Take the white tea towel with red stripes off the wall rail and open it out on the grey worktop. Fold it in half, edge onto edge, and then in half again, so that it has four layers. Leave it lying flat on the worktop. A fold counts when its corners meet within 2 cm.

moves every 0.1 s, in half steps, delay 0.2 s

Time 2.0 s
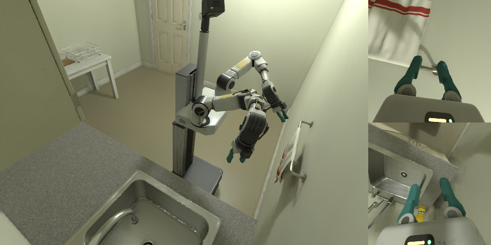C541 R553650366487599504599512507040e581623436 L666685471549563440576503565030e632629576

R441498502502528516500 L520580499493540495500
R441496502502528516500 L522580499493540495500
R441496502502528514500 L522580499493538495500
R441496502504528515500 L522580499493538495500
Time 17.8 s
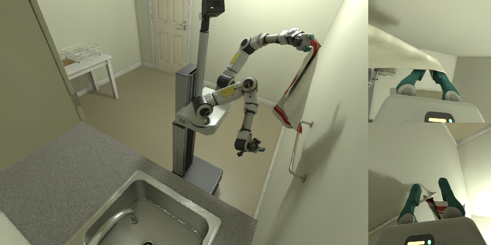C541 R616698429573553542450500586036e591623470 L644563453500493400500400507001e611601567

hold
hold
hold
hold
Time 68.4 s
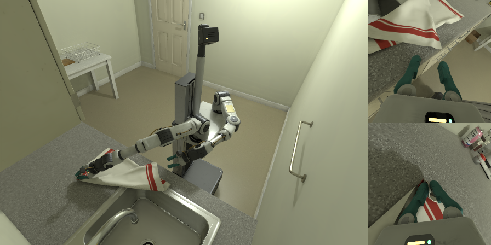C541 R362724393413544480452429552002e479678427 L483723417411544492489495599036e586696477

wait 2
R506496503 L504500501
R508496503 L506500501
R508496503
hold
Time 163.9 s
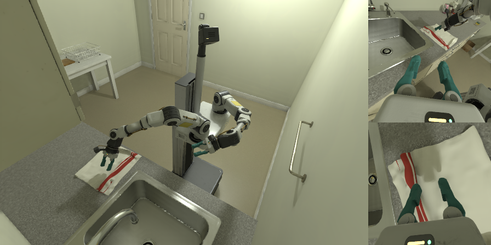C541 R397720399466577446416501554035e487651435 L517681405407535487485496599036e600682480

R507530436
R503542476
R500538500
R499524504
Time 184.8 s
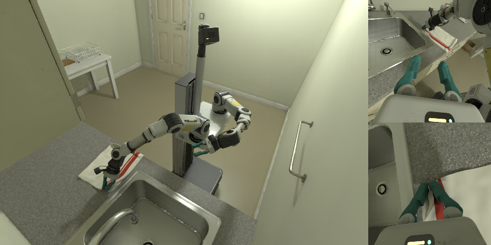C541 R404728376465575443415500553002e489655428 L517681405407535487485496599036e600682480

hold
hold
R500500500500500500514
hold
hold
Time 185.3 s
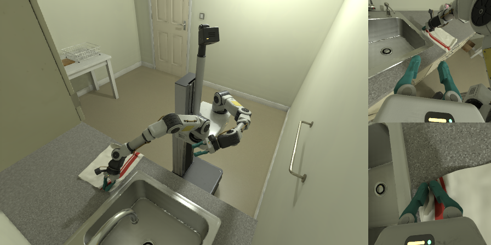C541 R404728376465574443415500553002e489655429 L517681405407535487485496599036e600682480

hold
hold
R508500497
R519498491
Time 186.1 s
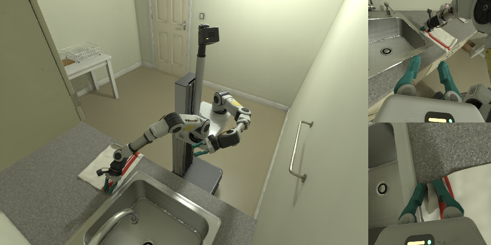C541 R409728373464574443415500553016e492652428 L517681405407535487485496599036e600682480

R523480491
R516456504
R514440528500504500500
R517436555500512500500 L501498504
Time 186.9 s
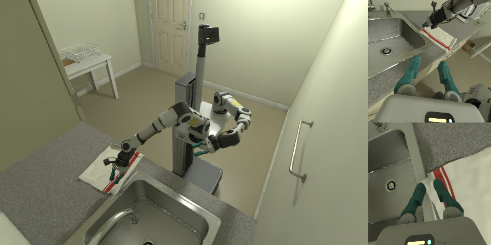C541 R416713385458574447421500561016e504638436 L517681405407535487485496599036e600682480

R504488541
R503494519
hold
hold
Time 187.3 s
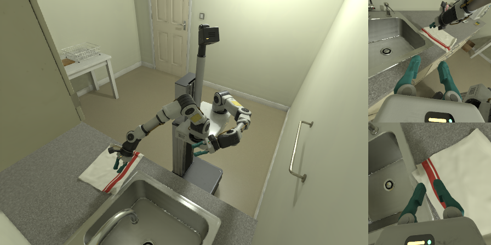C541 R418710394455574450425500567016e507634440 L517681405407535487485496599036e600682480

R500498502500502500500
hold
hold
R493506479498492502512
R482516455493482505500
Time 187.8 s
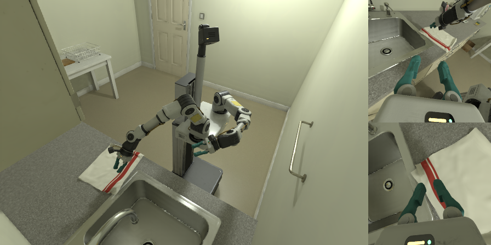C541 R417710394455574450426500567016e507634440 L517681405407535487485496599036e600682480

R473528430491474507500
R467532415489470509500
R468536409487468508500
R469538415487470508500
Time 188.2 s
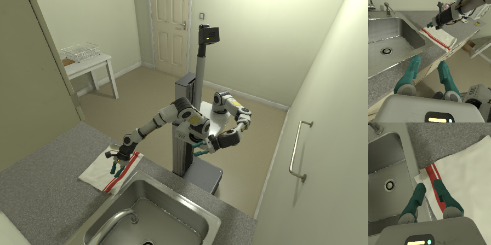C541 R413714383460571442418500557025e498641435 L517681405407535487485496599036e600682480

R481542445489478507500
R495544479
R502534500
R505522507
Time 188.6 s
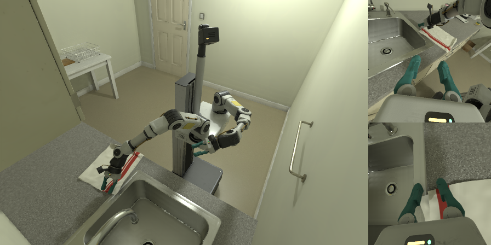C541 R408723369469565431409500541028e489653431 L517681405407535487485496599036e600682480

R503510505
hold
R502500502
hold
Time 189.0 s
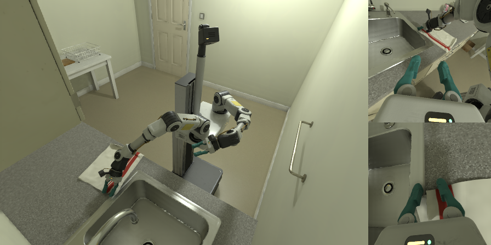C541 R408728369468564430409500541028e488654431 L517681405407535487485496599036e600682480

hold
R500494500500500500472
R500492498
R500492498
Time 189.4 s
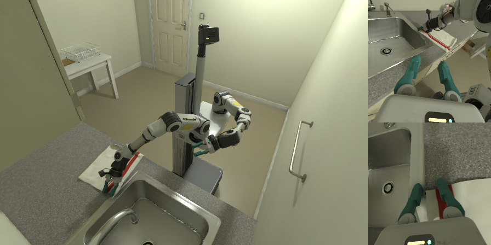C541 R408728369468564430409500541028e488654431 L517681405407535487485496599036e600682480

hold
hold
hold
hold
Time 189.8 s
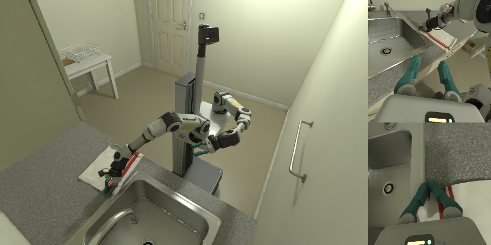C541 R408727369468564430409500541000e488654431 L517681405407535487485496599036e600682480

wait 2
R505496507500500500515
R508494513
R510492517
R511492520e508490501
R508494513
hold
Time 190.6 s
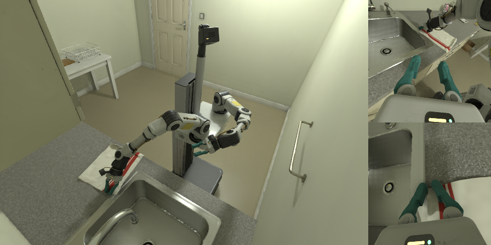C541 R409726371468564430409500541015e489651432 L517681405407535487485496599036e600682480

hold
hold
hold
R502498502500498500485
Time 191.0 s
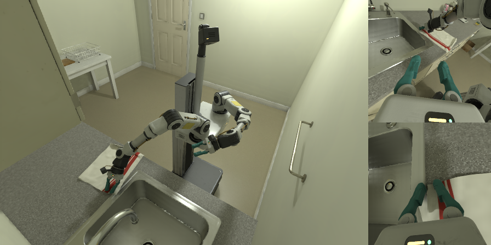C541 R410726372468565430409500541015e490651432 L517681405407535487485496599036e600682480

hold
hold
hold
hold
hold
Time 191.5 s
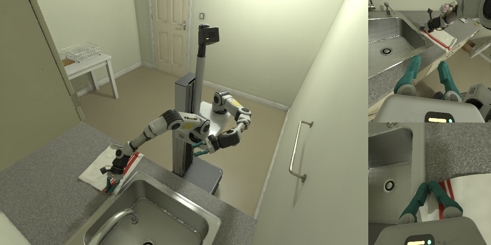C541 R410726372469565430409500541001e490651432 L517681405407535487485496599036e600682480

hold
R510492499
R520486499
R529486498
R533488496
R531496498
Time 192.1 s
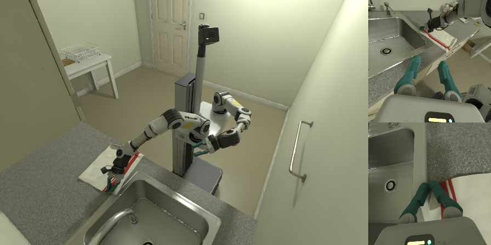C541 R412724372469564430409500541001e492649432 L517681405407535487485496599036e600682480

R529500498
R518502499500500500500
hold
hold
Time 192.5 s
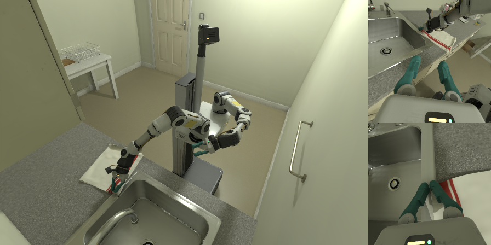C541 R418724371469564430409500541001e495646433 L517681405407535487485496599036e600682480

hold
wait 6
R502502502500500500519
R502506502
hold
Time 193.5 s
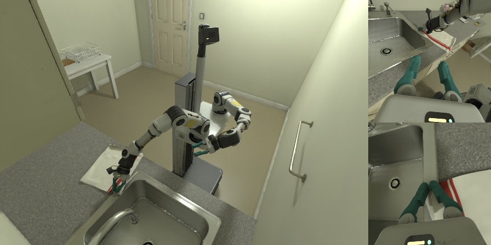C541 R418724371469565430409500541001e494646432 L517681405407535487485496599036e600682480

hold
hold
R502498502
hold
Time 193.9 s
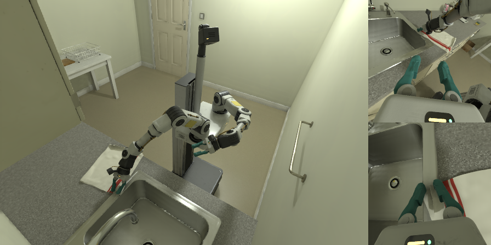C541 R418725371469565430409500541020e494646432 L517681405407535487485496599036e600682480

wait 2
R500474500500500500540
R495452503500502500540
R479452531502506498540
R465470564507510495540
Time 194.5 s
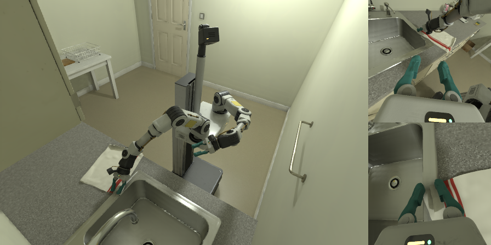C541 R418722371469565430409500541020e496644433 L517681405407535487485496599036e600682480

R456490587509514493540
R453500592511516493528
R453504594511516493500
R455504595511516493500
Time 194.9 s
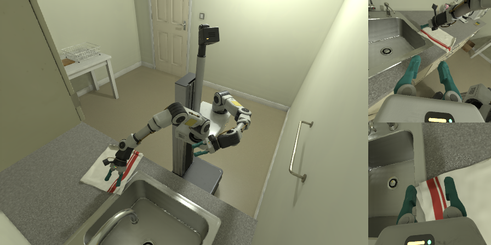C541 R411718384466569436412501548060e494643436 L517681405407535487485496599036e600682480

R455504595511514493500
R455506595511514495500
R457516589511514495500
R463528576509514495500
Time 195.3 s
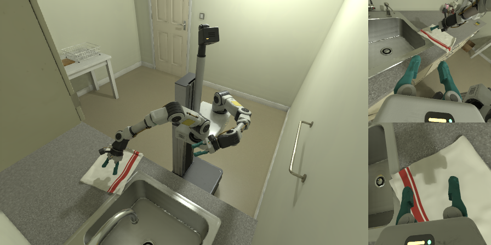C541 R401719403463575445418501557072e490645439 L517681405407535487485496599036e600682480

R477540547
R493544521502504498500
R501534504
R502520500
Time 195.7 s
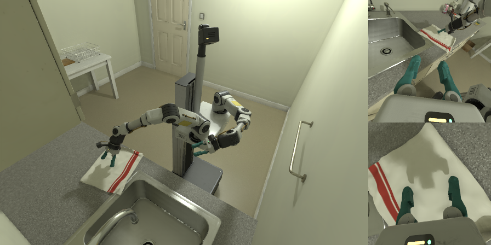C541 R395725416462579452422500563072e485649440 L517681405407535487485496599036e600682480

R502508500
R504504501
hold
hold
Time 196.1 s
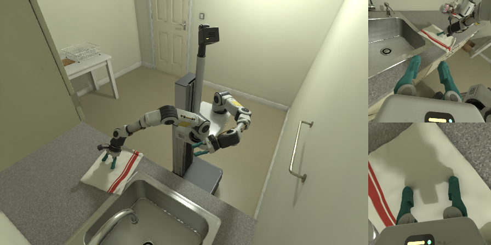C541 R395729416461579452423500563072e484650440 L517681405407535487485496599036e600682480

hold
R509504495
R517504490
R526504485
R531504482
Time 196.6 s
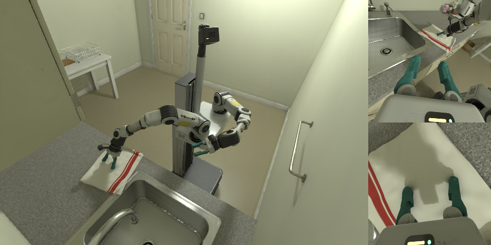C541 R396729415461579452423500563072e485650440 L517681405407535487485496599036e600682480

R529504482
R524504485
R516504490
hold
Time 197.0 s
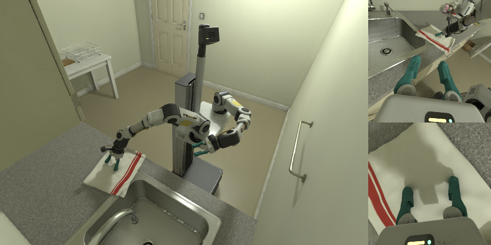C541 R401729412461579452423500563072e488647439 L517681405407535487485496599036e600682480

hold
hold
R504478499
R507454493
R520444470500498502500
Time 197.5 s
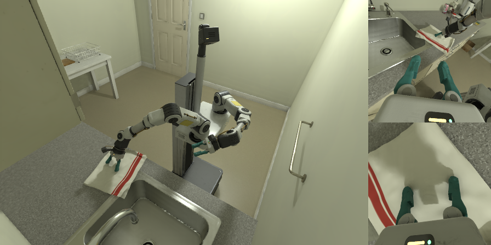C541 R401729412461579452423500563072e489646439 L517681405407535487485496599036e600682480

R535454448500496502500
R549474424498494500500
R554490413498494500500
R557498407498492500500
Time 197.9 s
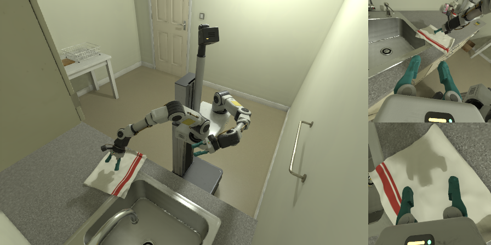C541 R406719405461578452421500562072e496641437 L517681405407535487485496599036e600682480

R557500409498492502500
R555500411498492502500
R557500409498494502500
R557498409500494502500
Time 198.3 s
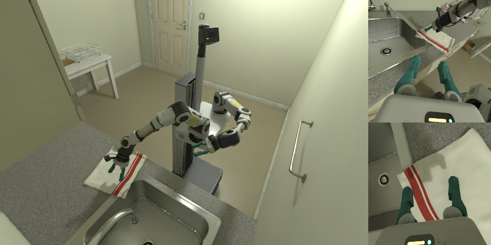C541 R417720386464578449418500558072e502640433 L517681405407535487485496599036e600682480

R557498411500494502500
R546498430498494500500
R533498450498496500500
R518498474
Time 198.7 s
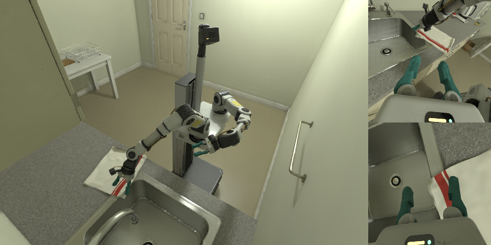C541 R428720367465577447416499554072e508642427 L517681405407535487485496599036e600682480

R507498491
hold
hold
hold
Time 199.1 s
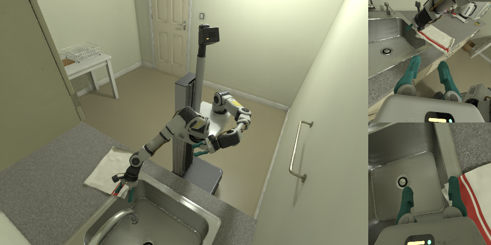C541 R432720362466577446415500553072e509642426 L517681405407535487485496599036e600682480

hold
R499498504
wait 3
R505518507
R513538508
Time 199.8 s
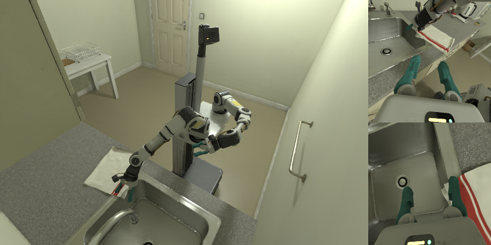C541 R431720362466577446415500553072e509642426 L517681405407535487485496599036e600682480

R520540505
R523528497500498500500
R519524495
R515526496
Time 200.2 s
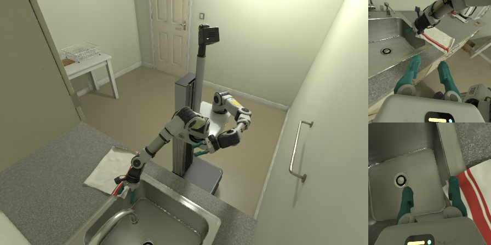C541 R434726363466577446415500553072e507643426 L517681405407535487485496599036e600682480

R506528499
R504524501
R504514501
R508496499
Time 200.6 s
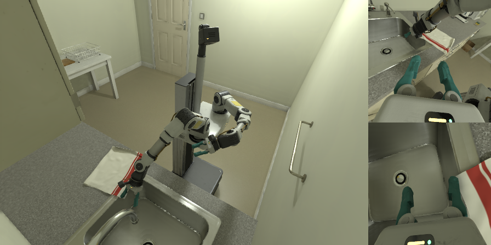C541 R436732361466577446415500553072e506645425 L517681405407535487485496599036e600682480

R506468499
R503442505
R489432523500502500500
R472434545500504500500
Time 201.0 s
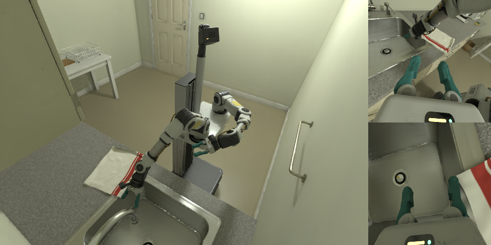C541 R437729361466577446415500552072e508642426 L517681405407535487485496599036e600682480

R452458570500504498500
R437482588502506498500
R428496597502506498500
R428498597502506500500
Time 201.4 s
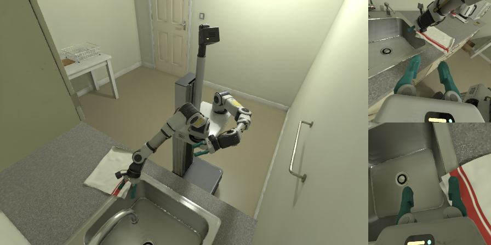C541 R431719371465577447416500554072e508639431 L517681405407535487485496599036e600682480

R430498597502506500500
R430498597502508498500
R430498597500508498500
R433500594500506500500
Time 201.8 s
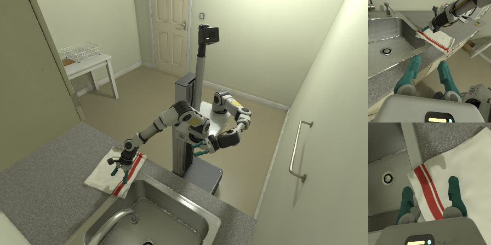C541 R416719390463578449419500558072e500640435 L517681405407535487485496599036e600682480

R435510590502506500500
R442522581502506500500
R464538554
R487546522500502500500
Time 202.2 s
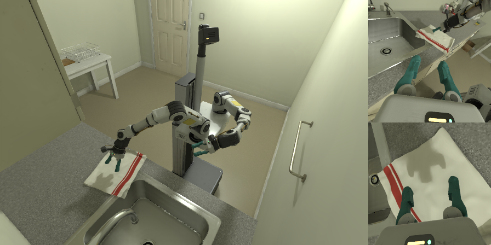C541 R402720409462579452421500562072e491644439 L517681405407535487485496599036e600682480

R502538502
R504524501
R504508501
hold
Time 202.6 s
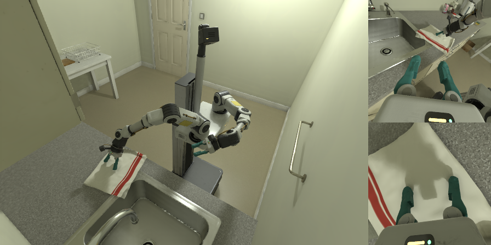C541 R399729413462579452422500563072e487648439 L517681405407535487485496599036e600682480

hold
hold
R496504499500502500500
R486502500500504500500
R474502500500508500500
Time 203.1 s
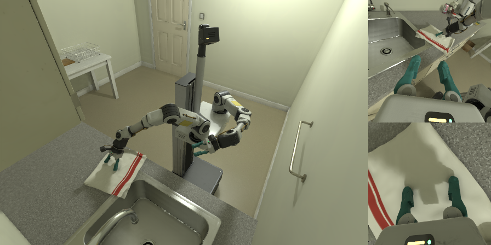C541 R399729413461579452422500563072e487648439 L517681405407535487485496599036e600682480

R464504501500512500500
R458504500500516500500
R451504501500518500500
R449504501500518500500
